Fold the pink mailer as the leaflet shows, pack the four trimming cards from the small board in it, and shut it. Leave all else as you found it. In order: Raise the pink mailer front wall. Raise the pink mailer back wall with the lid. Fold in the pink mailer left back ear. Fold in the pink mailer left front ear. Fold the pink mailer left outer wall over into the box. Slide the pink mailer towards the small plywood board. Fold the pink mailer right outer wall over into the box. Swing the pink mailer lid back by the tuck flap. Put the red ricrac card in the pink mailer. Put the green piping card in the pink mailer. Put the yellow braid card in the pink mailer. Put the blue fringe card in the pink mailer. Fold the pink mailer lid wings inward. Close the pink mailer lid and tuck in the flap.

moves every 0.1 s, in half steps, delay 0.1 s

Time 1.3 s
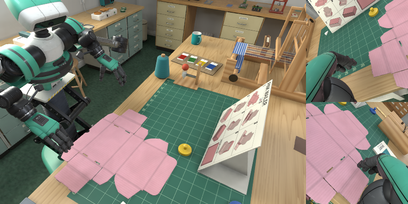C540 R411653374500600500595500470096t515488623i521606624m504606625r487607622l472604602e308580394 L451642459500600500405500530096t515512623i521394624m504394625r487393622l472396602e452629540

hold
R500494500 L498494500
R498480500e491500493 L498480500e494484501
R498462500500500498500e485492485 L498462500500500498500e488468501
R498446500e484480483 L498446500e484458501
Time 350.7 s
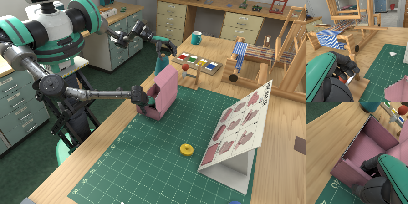C540 R493677441500600501544500590003t515549622i521568625m504568625r488567621l472588610e403622416 L524630506535585460408524470062t515492624i521415626m504415625r487414621l473413609e450639584

L509500533521530506500
L509498535521528506500
L509498535521528506500
L509498535521530506500
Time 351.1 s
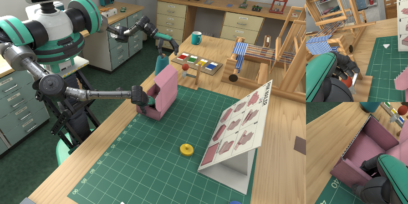C540 R493677441500600501544500590003t515549622i521568625m504568625r488567621l472588610e403622416 L525630513523591466403522493062t515492624i521415626m504415625r487414621l473413609e450633592

L509500535521530506500
L509500537519530506500
L511502537519530506500
L511502537521530506500
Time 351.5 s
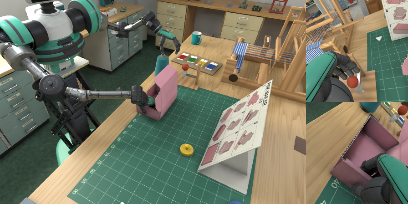C540 R493677441500600501544500590003t515549622i521568625m504568625r488567621l472588610e403622416 L527630521513596476403517517062t515492624i521415626m504415625r487414621l473413609e450627597

L511502537521530506500
L511502537521530506500
L511504537519530506500
L511506537519528506500
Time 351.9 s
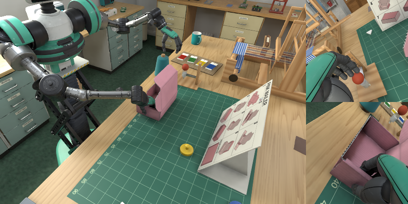C540 R493677441500600501544500590003t515549622i521568625m504568625r488567621l472588610e403622416 L529631529505599488408509539062t515492624i521415626m504415625r487414621l473413609e451621599

L511504533516522505500
L506504524512516505500
L503502512506510503500
hold
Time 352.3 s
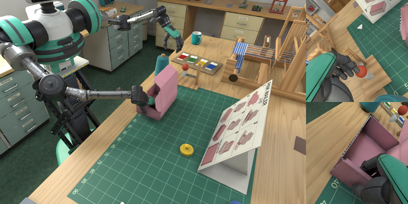C540 R493677441500600501544500590003t515549622i521568625m504568625r488567621l472588610e403622416 L531632535500600499416501554062t515492624i521415626m504415625r487414621l473413609e452617601

hold
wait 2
R498500498 B500501500
R498500496 B500502500
R497500494 B500503500
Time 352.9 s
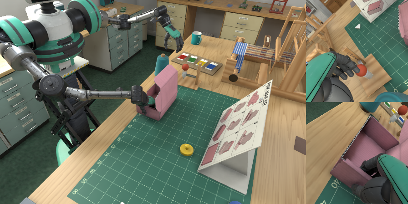C540 R493677441500600501544500590003t515549622i521568625m504568625r488567621l472588610e403622416 L531632536499600500417500556062t515492624i521415626m504415625r487414621l473413609e453616601

R495498494 L500500502 B500504500
R495498492 B500505500
R495500490 B499505500
R493500489 B499506500
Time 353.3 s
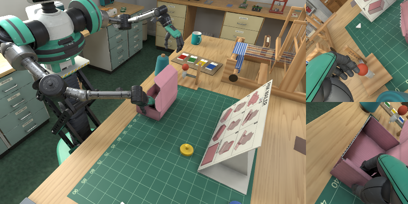C540 R493677441500600501544500590003t515549622i521568625m504568625r488567621l472588610e403622416 L532632537499600500417500556062t515492624i521415626m504415625r487414621l473413609e453616602

R491500487 B499507500
R491498485 B500509500
R493500485 B500509500
R491500485 B500510500
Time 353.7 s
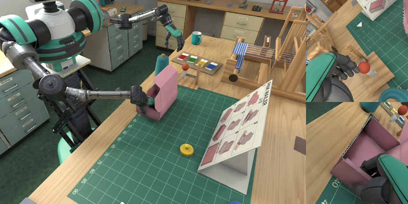C540 R493677441500600501544500590003t515550622i521568625m504568625r488567621l472588610e403623417 L533632540499600500417500556062t515492624i521415626m504415625r487414621l473413609e455616604

R490500483 B499510500
R488500479 B499512500
R488498477 B499512500
R488498477 B499513500
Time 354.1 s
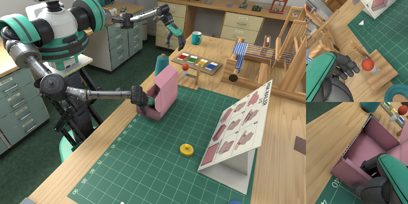C540 R493677441500600501544500590003t515550622i521568625m504568625r488567621l472588610e403623418 L535632543499600500417500556062t515492624i521415626m504415625r487414621l473413609e457616608

R488498475 B499513500
R486500475 B500515500
R485500473 B500515500
R485500473 B499516500
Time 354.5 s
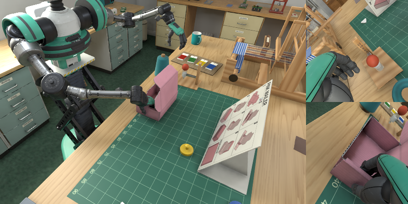C540 R493677441500600501544500590003t515550622i521568625m504568625r488566621l472588610e403623421 L538632548499600499417500556062t515492624i521415626m504415625r487414621l473413609e459616613

R485500473 B499516500
R481500472 B499516500
R483498469 B499516500
R483500467 B499517500
